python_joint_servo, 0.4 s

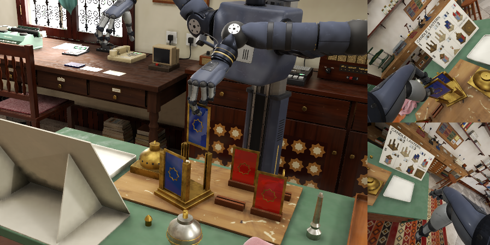R joints -13 136 28 121 102 -50 57, 473 -243 1155, 0 0 -100, 100 0 0, 96, tips 15 -12 123, 21 106 124, 4 106 125, -13 107 122, -28 104 102. L joints 110 52 -105 113 64 -69 68, 562 209 1051, 7 2 -100, -100 -1 -7, 0, tips 15 -40 124, 23 -53 125, 7 -53 125, -10 -42 56, -22 -42 51. Torso joints 680. Base. Camera 1367 899 1433, -68 -63 -37, -69 72 4
right.servo_j([-0.227, 2.370, 0.481, 2.109, 1.777, -0.877, 0.989])
right.gripper.move(0.096)
right.move_thumb(0.015, -0.012, 0.123)
right.move_index(0.021, 0.106, 0.124)
right.move_middle(0.004, 0.106, 0.125)
right.move_ring(-0.013, 0.107, 0.122)
right.move_little(-0.028, 0.104, 0.102)
left.servo_j([1.918, 0.911, -1.831, 1.974, 1.112, -1.196, 1.180])
left.gripper.move(0.000)
left.move_thumb(0.015, -0.040, 0.124)
left.move_index(0.023, -0.053, 0.125)
left.move_middle(0.007, -0.053, 0.125)
left.move_ring(-0.010, -0.042, 0.056)
left.move_little(-0.022, -0.042, 0.051)
torso.move(0.680)
base.move(0.000, 0.000, 0.000)

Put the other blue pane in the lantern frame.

left.servo_j([1.904, 0.910, -1.835, 1.983, 1.092, -1.192, 1.197])
left.move_thumb(0.018, -0.063, 0.113)
left.move_index(0.021, -0.041, 0.120)
left.move_middle(0.005, -0.042, 0.119)
